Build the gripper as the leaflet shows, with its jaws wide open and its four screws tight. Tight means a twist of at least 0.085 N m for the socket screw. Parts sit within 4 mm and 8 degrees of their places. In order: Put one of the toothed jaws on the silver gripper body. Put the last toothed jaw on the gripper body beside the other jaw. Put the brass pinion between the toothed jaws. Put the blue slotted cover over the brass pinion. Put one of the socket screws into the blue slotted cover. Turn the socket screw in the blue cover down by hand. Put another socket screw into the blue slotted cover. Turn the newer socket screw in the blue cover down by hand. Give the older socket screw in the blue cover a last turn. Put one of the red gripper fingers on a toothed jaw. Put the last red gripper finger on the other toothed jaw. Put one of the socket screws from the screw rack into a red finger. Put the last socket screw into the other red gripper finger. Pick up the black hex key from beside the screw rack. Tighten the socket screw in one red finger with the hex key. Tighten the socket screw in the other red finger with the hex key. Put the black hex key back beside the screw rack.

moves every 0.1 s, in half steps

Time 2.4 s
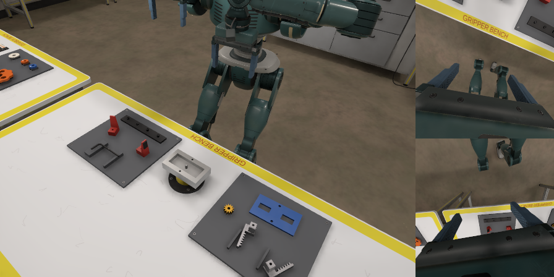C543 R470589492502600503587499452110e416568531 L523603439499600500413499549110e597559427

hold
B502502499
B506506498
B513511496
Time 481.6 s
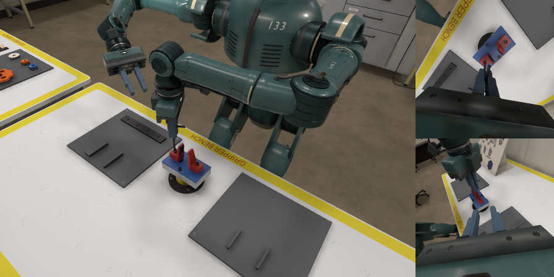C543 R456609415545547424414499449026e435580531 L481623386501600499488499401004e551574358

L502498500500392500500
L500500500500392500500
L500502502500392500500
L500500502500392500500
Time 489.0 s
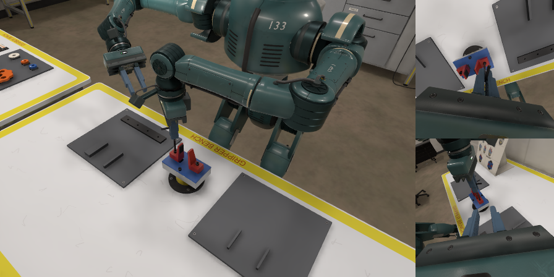C543 R456609415545547424414499449026e435580531 L483624388499600500471499596004e551576358

hold
L500504500
L500500500
L500496500
L500492502500494500500
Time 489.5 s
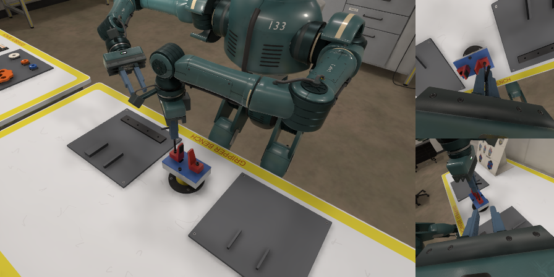C543 R456609415545547424414499449026e435580531 L483624388499600500471499596004e551576358

L500492500500456500500
L498496500500416500500
L498500498500396500500
L500500500500392500500
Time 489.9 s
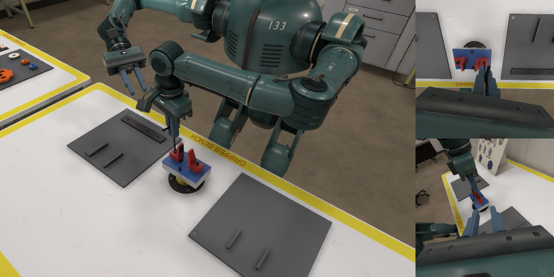C543 R456609415545547424414499449026e435580531 L482623388499600500435500576004e551575358

L502500500500392502500
L502500500500392502500
L500500500500392500500
L500500500500392500500
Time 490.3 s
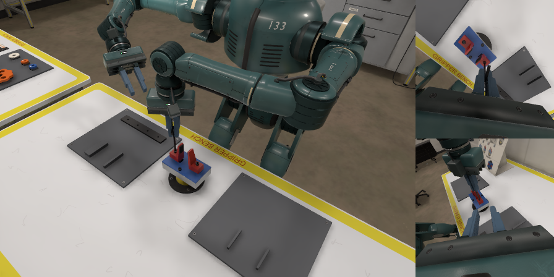C543 R456609415545547424414499449026e435580531 L481623388499600499400499505004e551574358

L500502500500392500500
L500502500500392500500
L500500500500394500500
L498498500500392500500
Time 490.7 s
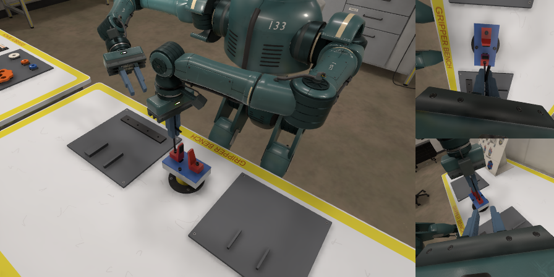C543 R456609415545547424414499449026e435580531 L481623387500600499434499425004e551574358

L500500500500392500500
L500500500500392500500
L500500500500392500500
L500500500500392500500
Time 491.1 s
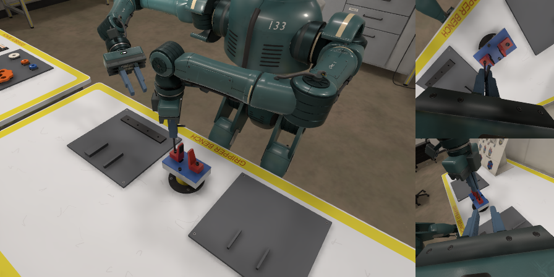C543 R456609415545547424414499449026e435580531 L481623386501600499499499400004e551573358

L500500500500394500500
L500500500500394500500
L500500500500392500500
L500500500500392500500
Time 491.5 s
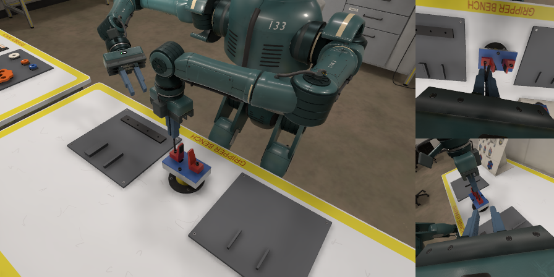C543 R456609415545547424414499449026e435580531 L482623386501600500578499437004e551572358

L500500500500392500500
L502500500500392500500
L500500500500392498500
L500500500500392498500
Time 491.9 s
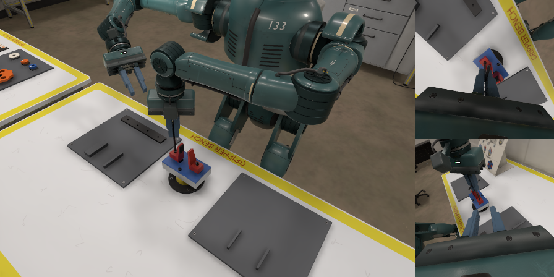C543 R456609415545547424414499449026e435580531 L483623386501600501599499512004e551571358

L500500500500392500500
L500500500500400500500
L500498500500436500500
L500498500500476500500
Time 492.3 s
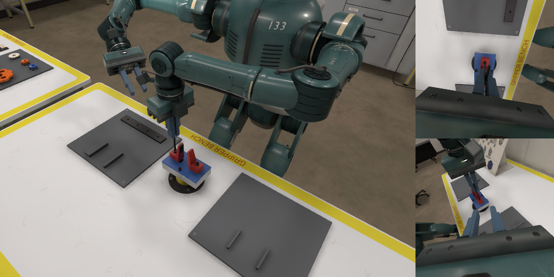C543 R456609415545547424414499449026e435580531 L483623387500600501570499571004e551570358

L500500500
hold
hold
L500504500
L500506500
